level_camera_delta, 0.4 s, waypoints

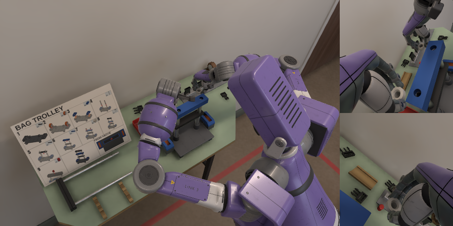R 175 1045 952, 0 100 0, -66 0 76, 19, tips 14 32 124, 24 66 125, 7 65 125, -10 44 56. L 46 937 778, 0 100 0, -10 0 -99, 19, tips 15 -29 123, 24 -62 125, 6 -64 125, -10 -43 56. Base. Camera 1223, 3 79 61, 100 -3 0

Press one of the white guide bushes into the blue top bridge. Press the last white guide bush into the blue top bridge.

R500498492500497500485t503526489i498484495m498487494r500499500 L524516504500508500485t502482494i498508497m500509496r500502502 B500499500
